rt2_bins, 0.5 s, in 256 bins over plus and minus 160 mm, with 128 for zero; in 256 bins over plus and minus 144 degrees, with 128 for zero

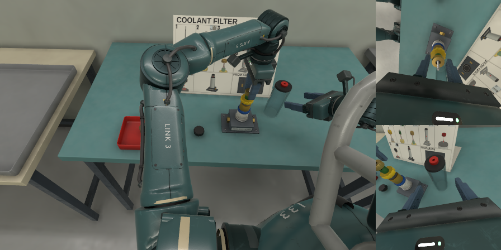R 533 -129 987, 71 43 -56, 52 -85 1, 80. L 527 40 1026, 0 0 -100, 99 14 0, 39. Base. Camera 34 207 1483, 60 4 -80, 6 -100 0

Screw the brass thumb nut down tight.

0 128 128 128 128 128 128 70 128 128 128 128 128 85 214 128 128 128
